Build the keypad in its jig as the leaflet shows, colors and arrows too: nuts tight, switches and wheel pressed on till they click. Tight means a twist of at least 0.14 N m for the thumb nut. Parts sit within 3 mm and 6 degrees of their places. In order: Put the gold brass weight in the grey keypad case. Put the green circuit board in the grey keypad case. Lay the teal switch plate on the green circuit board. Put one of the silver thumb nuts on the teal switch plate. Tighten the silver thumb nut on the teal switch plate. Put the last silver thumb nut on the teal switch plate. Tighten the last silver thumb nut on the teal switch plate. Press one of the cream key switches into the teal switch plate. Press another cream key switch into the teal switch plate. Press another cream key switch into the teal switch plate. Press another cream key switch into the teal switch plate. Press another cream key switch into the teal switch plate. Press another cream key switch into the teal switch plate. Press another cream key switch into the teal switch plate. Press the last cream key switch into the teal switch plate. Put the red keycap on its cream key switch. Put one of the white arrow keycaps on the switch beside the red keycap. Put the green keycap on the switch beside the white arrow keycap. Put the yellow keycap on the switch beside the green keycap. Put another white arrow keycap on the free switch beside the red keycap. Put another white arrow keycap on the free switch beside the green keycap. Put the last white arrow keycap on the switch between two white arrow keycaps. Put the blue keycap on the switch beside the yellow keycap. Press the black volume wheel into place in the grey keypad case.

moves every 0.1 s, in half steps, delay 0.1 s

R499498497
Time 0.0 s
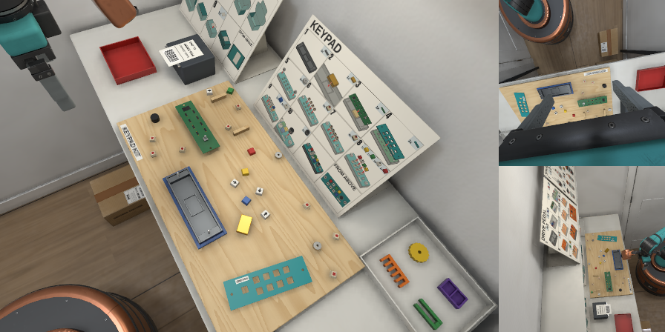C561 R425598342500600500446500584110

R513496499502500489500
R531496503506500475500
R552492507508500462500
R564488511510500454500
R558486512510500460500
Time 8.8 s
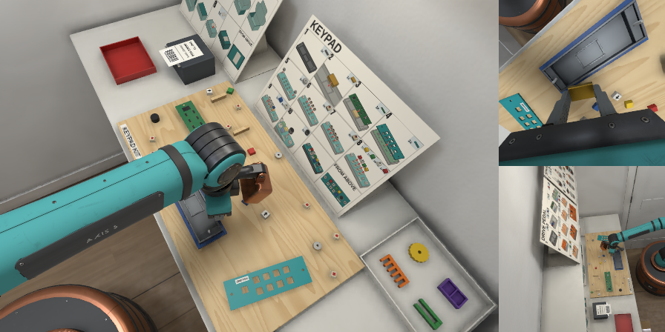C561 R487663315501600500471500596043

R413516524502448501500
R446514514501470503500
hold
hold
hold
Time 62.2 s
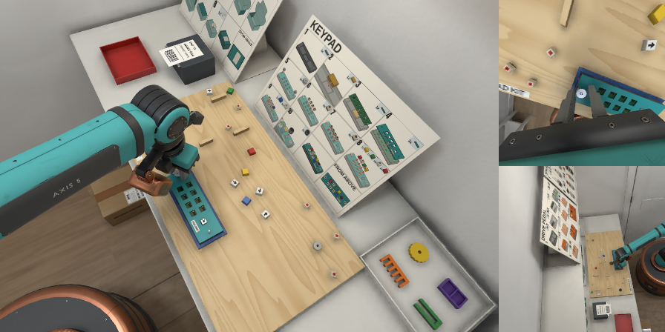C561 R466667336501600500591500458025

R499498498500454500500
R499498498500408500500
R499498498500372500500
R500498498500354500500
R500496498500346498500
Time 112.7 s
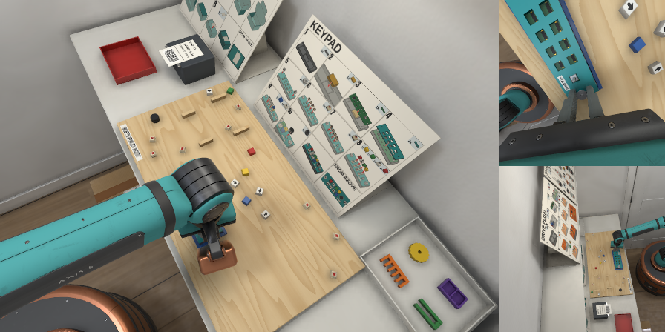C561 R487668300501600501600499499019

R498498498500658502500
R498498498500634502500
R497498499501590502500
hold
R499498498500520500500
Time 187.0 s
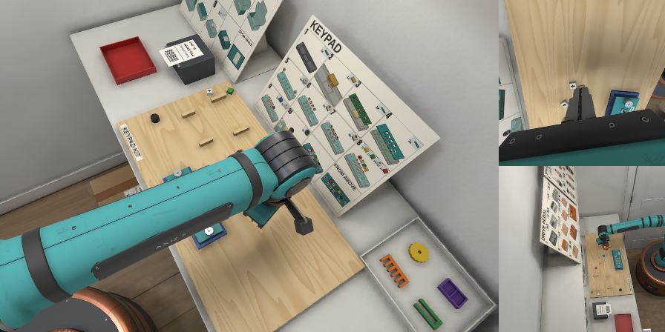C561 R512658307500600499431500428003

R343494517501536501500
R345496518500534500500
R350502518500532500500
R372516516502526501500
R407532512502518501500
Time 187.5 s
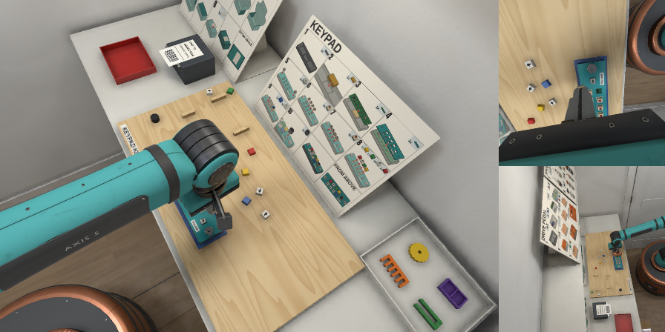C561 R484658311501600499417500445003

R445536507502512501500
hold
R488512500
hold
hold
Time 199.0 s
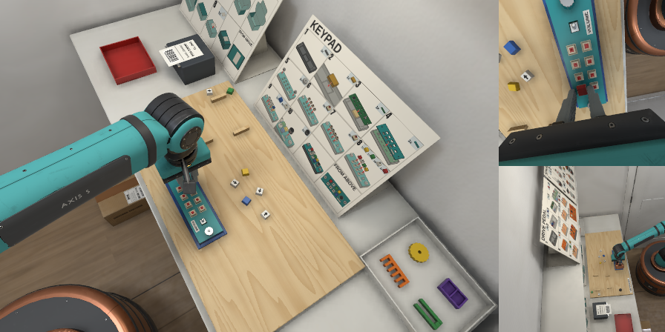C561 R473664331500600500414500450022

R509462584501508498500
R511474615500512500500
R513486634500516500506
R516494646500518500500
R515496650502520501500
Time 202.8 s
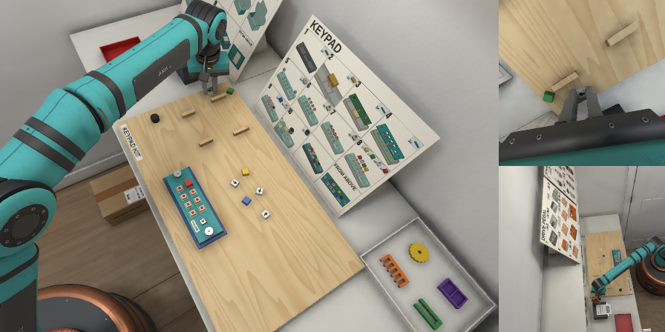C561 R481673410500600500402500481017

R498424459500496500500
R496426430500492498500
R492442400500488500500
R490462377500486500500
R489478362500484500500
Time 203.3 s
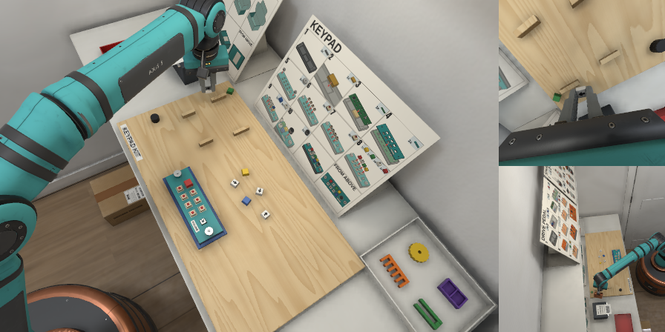C561 R480661398500600500403500476017

R490486353500484500500
R491490352500484500500
R490494353500482500500
R490498356500482500500
R491500357500482500500
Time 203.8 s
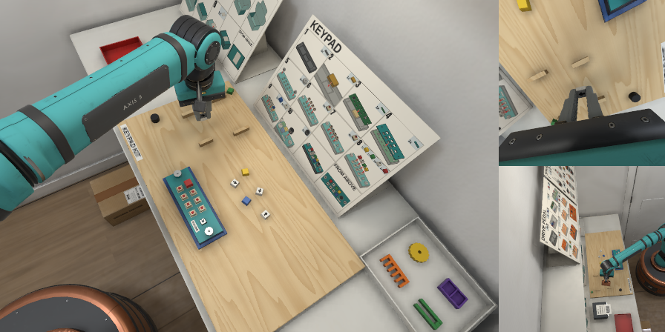C561 R479660370500600501406500465017

R493502356498482499500
R494500357498484499500
R493498355498484499500
R491498357500484500500
R489502359500486500500
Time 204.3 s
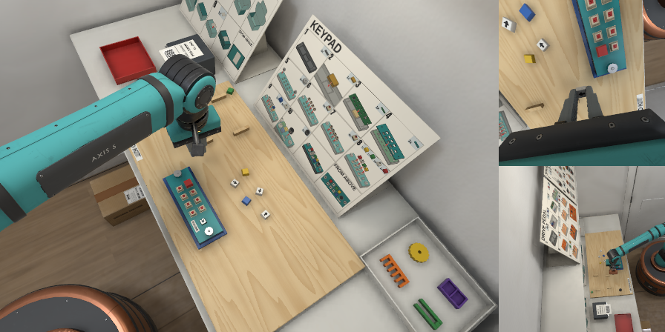C561 R478661343500600500411500454017

R488510375500488500500
R491516399
R494518433
R497512461
R498506483498498499500
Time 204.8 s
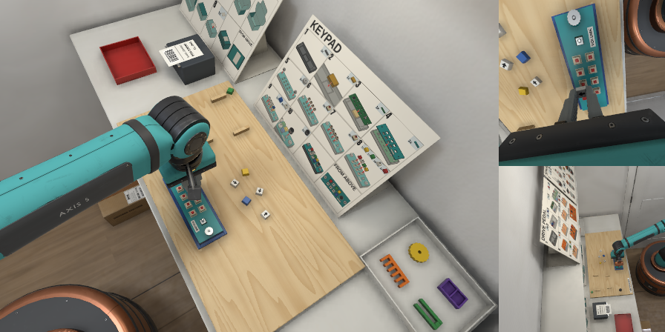C561 R476664325500600500414500450017

hold
hold
hold
R498502499
R497508501
R497510501
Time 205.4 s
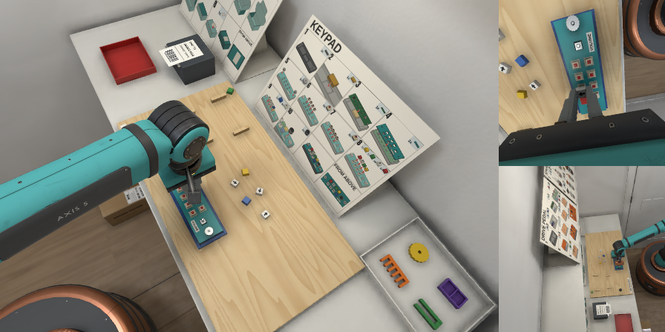C561 R476664325500600500414500449017

R497510501
hold
hold
hold
R499498497
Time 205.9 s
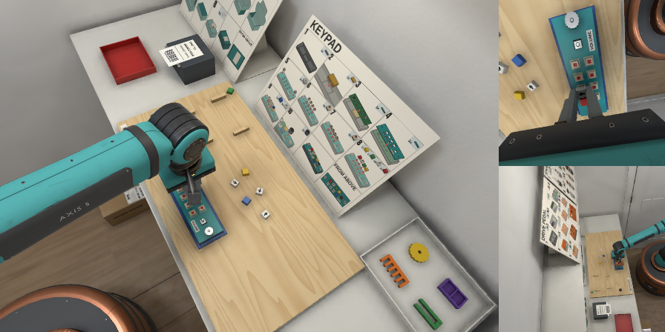C561 R476666325500600500414500449017

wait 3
R499500497
hold
hold
R500500500
hold
hold
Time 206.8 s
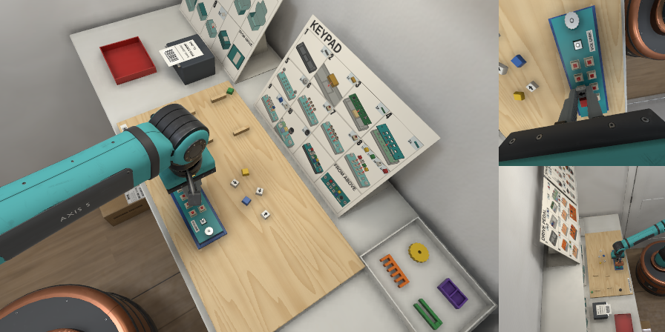C561 R476666325500600500414500449017

hold
hold
R499498497500500500515
R499498497500500500505
hold
hold
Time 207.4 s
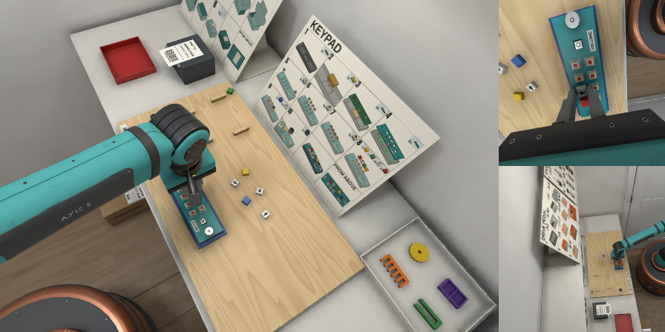C561 R476666325500600500414500449022

R498490499
R497476498
R501464514502518501500
R507458539502548501500
R516462572500582500500
R522474596500608500500
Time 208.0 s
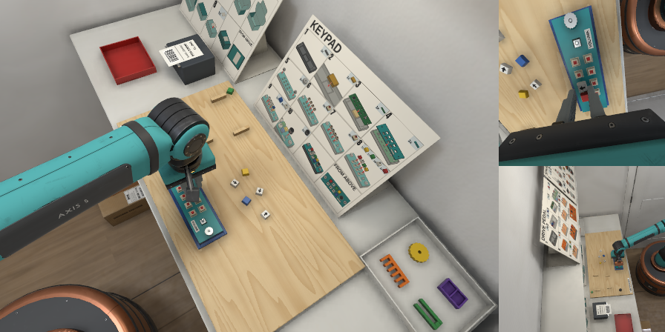C561 R477662328500600500408500460022

R523484606500622500506
R523492607500630500500
R522494603502632500500
R522496598502632500500
R520494594502632499500
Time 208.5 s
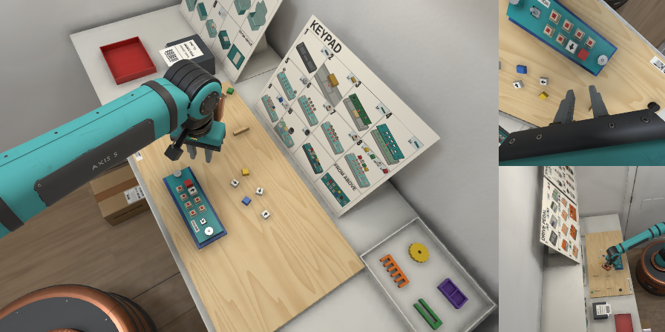C561 R481659348500600500408500539028

R521494591502634499500
R520496591500634500500
R519500590500634500500
R520502590500632500500
R518502591501632498500
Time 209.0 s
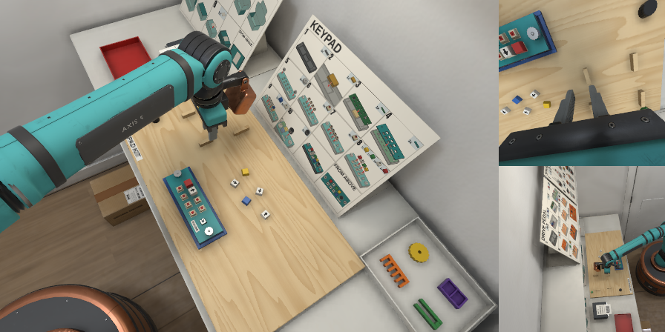C561 R485659366500600500472500596028

R521500590502632498500
R522498587502634500500
R524498587502634500500
R525498591501634502500
R525500598500632500500
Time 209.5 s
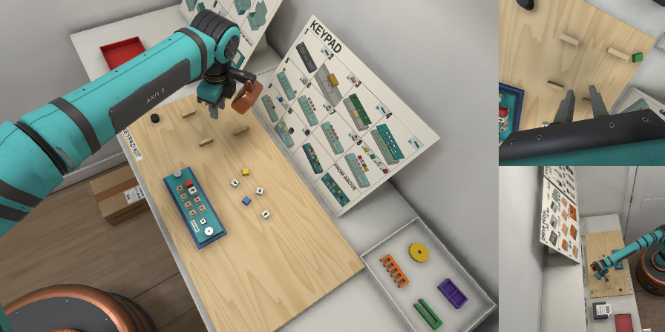C561 R490659385500600500564499577028

R526502601500632500500
R527508607500632500500
R527516611502632501500
R524528603502618501500
R518540579502594500500
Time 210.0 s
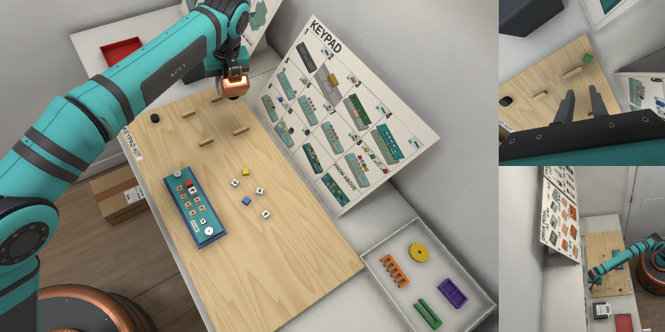C561 R495661403501600500600499509028

R511538548502564500500
R504524522
hold
hold
R499498498500502500500
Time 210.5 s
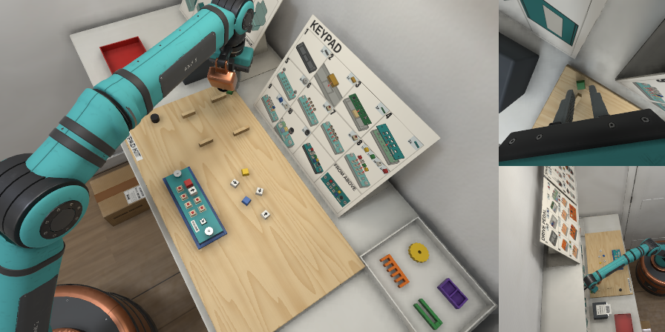C561 R497667412501600500596500474028

hold
R499498498
hold
R499504498
R500516500
R500528500
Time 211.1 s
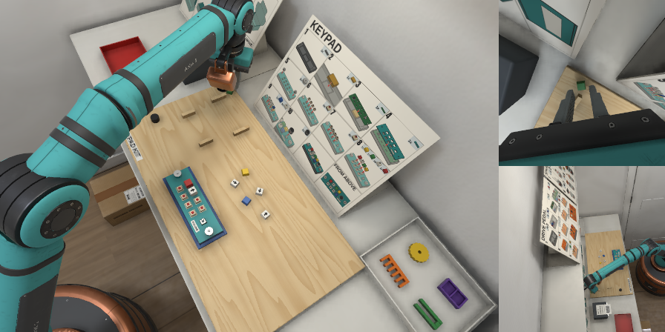C561 R497668412500600500596500473028

R498536501
R498532501
hold
hold
hold
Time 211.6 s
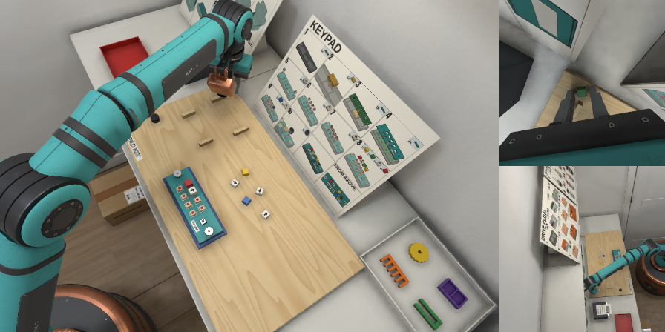C561 R497673412500600500596500473028

hold
R499498498
hold
hold
R497500497
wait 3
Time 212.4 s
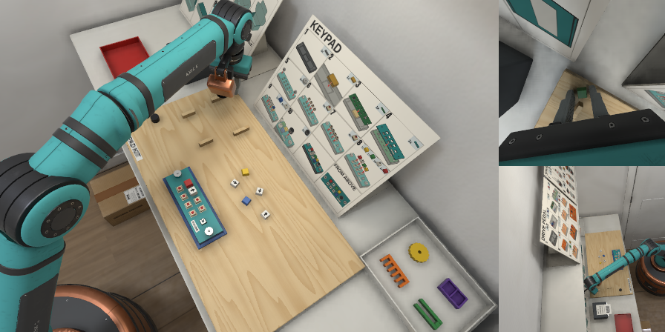C561 R496674412500600500596500473028

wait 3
R501496496
hold
hold
R499496496500498500472
hold
hold
R499496498
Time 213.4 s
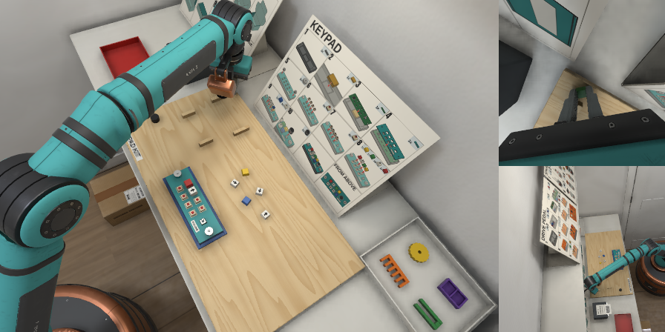C561 R496674412500600500597500474017

R499484498
R502464499
R500442484500496500500
R495426458500490500500
R488430421500480500500
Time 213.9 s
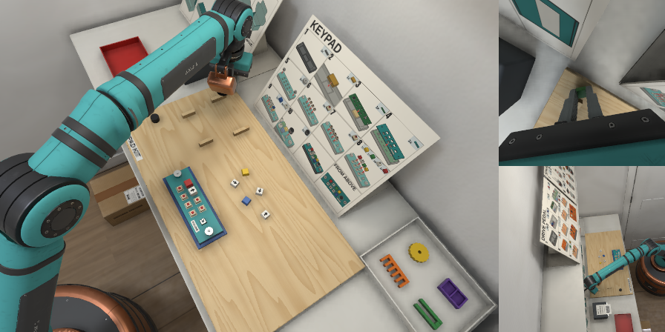C561 R496669412500600500597500475017

R483446387502474500500
R478470363500468500500
R474486352500464500500
R469492349500462500500
R467494348500460500500
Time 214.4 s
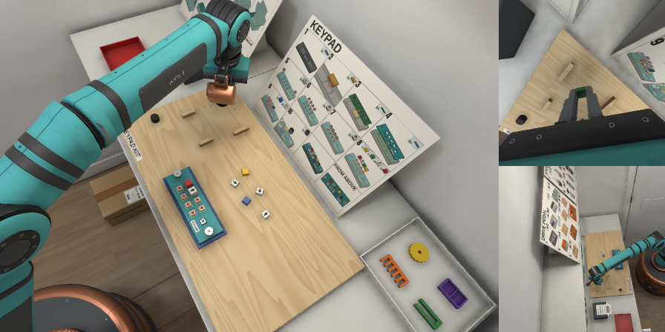C561 R492661387500600501600500496017

R467494347498460500500
R469496347498460500500
R469496345498460500500
R470496343500460500500
R468494342500460500500
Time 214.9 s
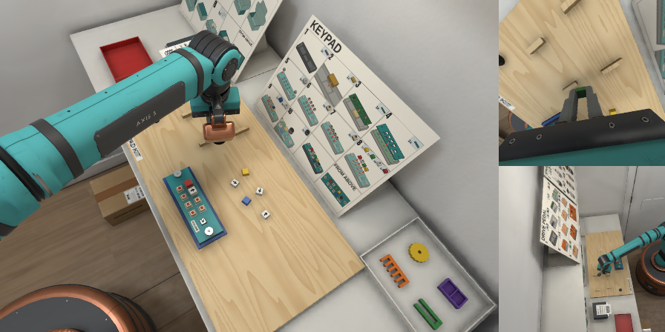C561 R487661361500600501598500520017

R467492344498460500500
R469494345498462499500
R471498348498466499500
R477506363498472499500
R483516390498478499500
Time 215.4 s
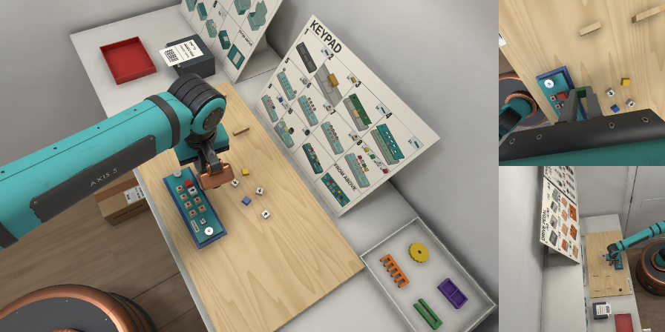C561 R481661329500600501589499546017

R489518425
R494514458
hold
hold
hold
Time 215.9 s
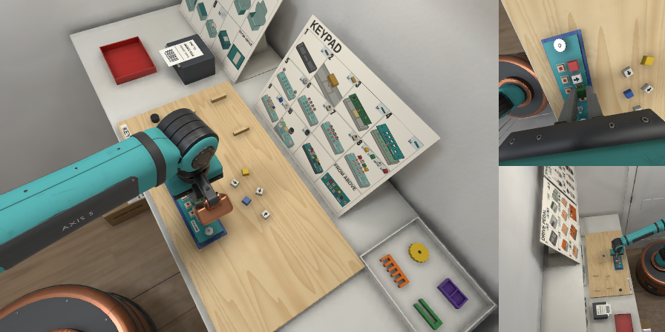C561 R480664320500600500586500551017

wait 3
R498498499
hold
hold
R498506499
R497512498
R497516498
R497512498
R498508499
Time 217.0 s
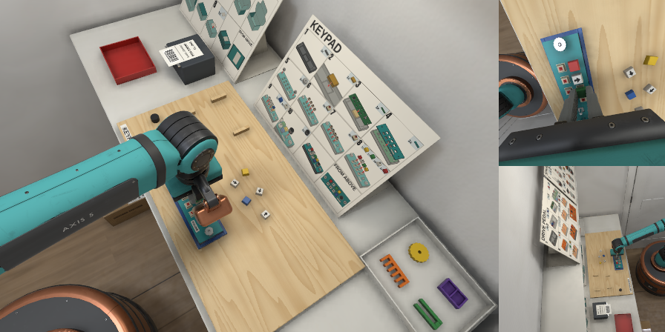C561 R480665320500600500586500551017

hold
R498500499
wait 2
R497498498
R493496496
hold
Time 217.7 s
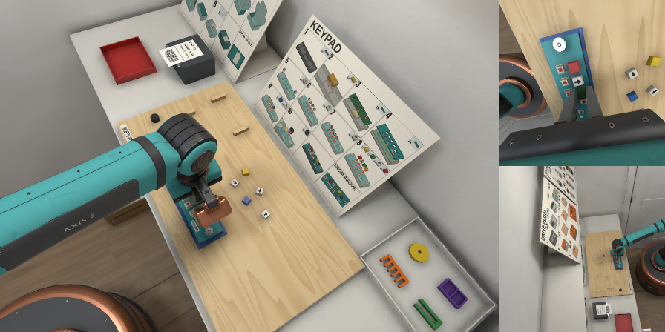C561 R479666320500600500586500551017

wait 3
R500498500
hold
hold
R500498500
R500498500502500501515
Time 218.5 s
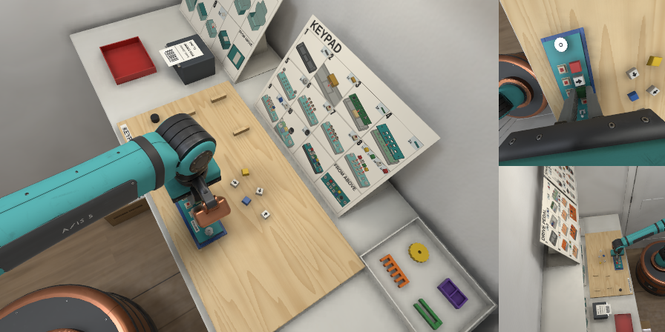C561 R479666320500600500586500551017

R500498500502500501505
hold
hold
R499496497
R499486497
R503472499
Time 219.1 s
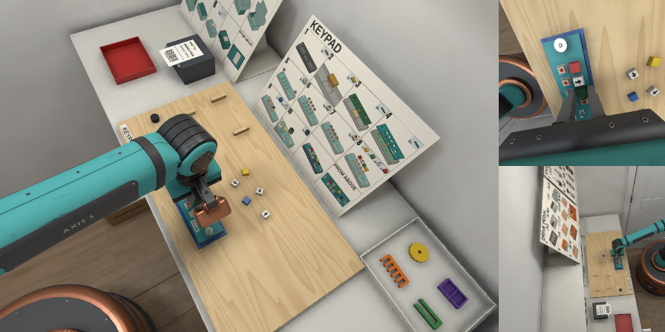C561 R479666320500600501586500551022

R517462510501504498500
R537460527501512498500
R564470549500520500500
R582482565500528500506
R596494576500532500500
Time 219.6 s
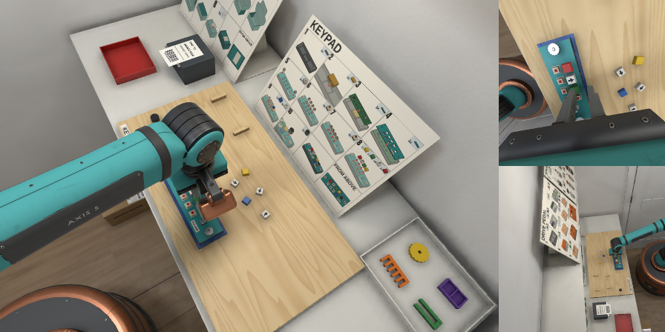C561 R487660326500600501590500543028

R603500577500534500500
R601510574500534500500
R594520568500532500500
R569530552501524498500
R544534535501516498500
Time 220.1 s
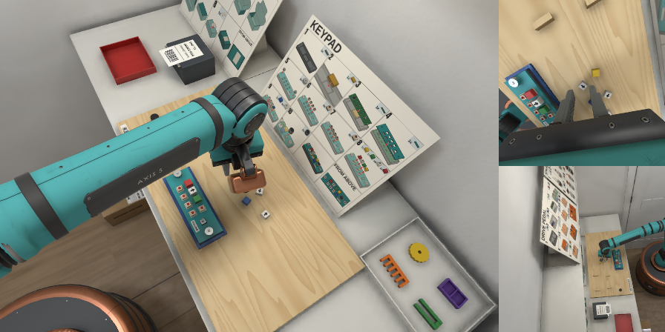C561 R505663340500600500597500523028

R520526517
hold
hold
hold
hold
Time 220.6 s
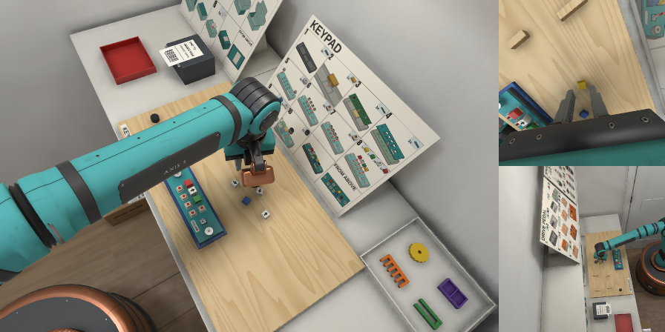C561 R508666342501600500598499520028

R500512500
R502528500
R504540501500502500500
R504542501
R502530498
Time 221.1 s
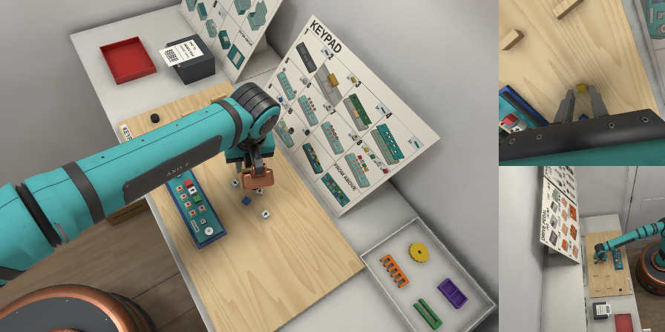C561 R509671342501600500598499519028

R500518498
hold
hold
hold
hold
R498498500500500500472
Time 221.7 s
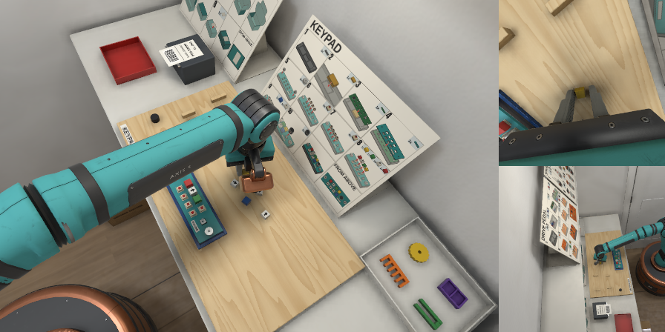C561 R509674342501600500598499519028

hold
hold
hold
R498488498
R498472500
R491450494500496500500
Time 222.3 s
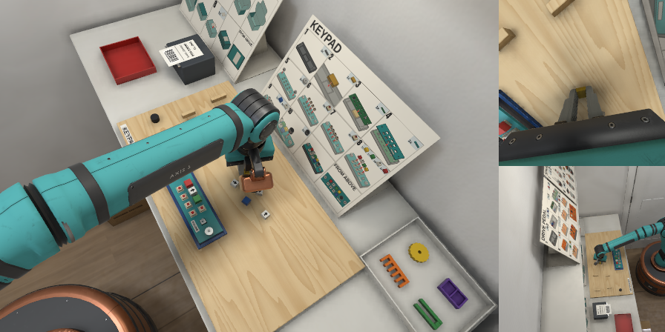C561 R509674343501600500598499519017

R479430482500490500500
R459428461500482500500
R436440437502474500500
R419460417502468500500
R409478402500466500500
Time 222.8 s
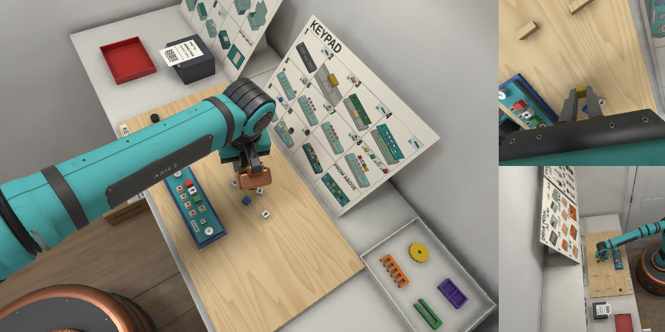C561 R501662335501600501595499531017

R407490398500466500500
R412500400498468499500
R423508415500474500500
R441514434499482502500
R461514454499488502500
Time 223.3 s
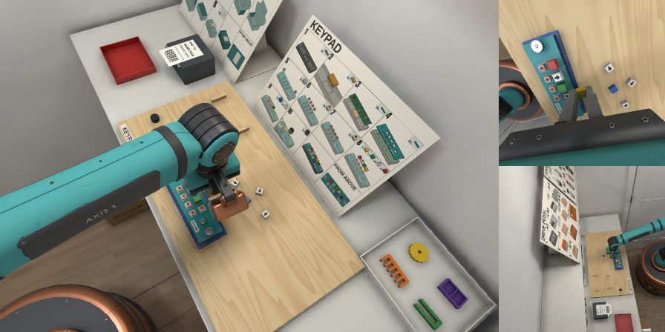C561 R485662318501600501587499549017

R478510474
hold
hold
hold
hold
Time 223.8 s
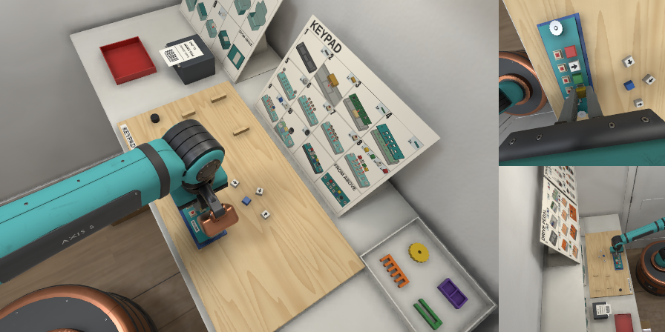C561 R483664315500600500586500551017

R498504496
R496510495500502500500
R496514495
R497512498
R498508499
hold
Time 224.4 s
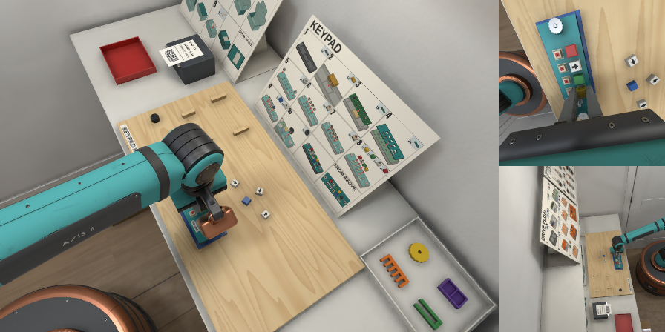C561 R482666314500600500586500550017

hold
hold
hold
R499498497501500498515
R499498497501500498505
hold
